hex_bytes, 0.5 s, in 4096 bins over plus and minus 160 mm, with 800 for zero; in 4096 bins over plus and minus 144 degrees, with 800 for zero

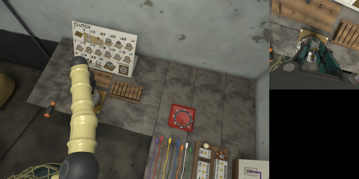R -267 935 440, 0 100 0, 97 0 -25, 25. Base. Camera 1071, 0 91 40, 100 0 0

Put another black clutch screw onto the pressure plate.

D25579A427FC802800C798008007FF
